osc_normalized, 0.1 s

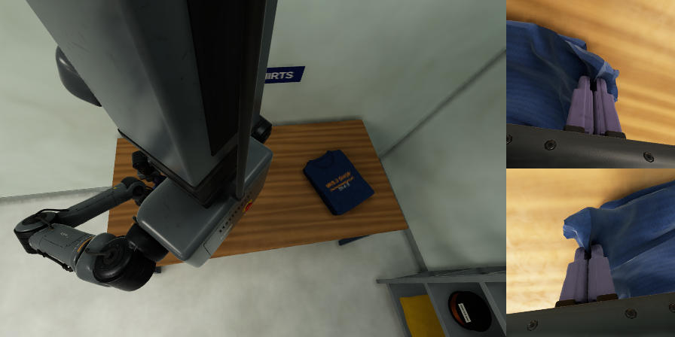R 428 -10 123, -1 0 -100, -63 -78 0, 5. L 281 97 123, 0 0 -100, 63 78 0, 5. Base. Camera -187 137 1271, 21 -40 -89, -80 -59 8

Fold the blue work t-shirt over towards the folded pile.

[0.000, 0.000, 0.000, 0.000, 0.000, 0.000, 1.00, 0.000, 0.000, 0.000, 0.000, 0.000, 0.000, 0.86, 0.000, 0.000, 0.000]
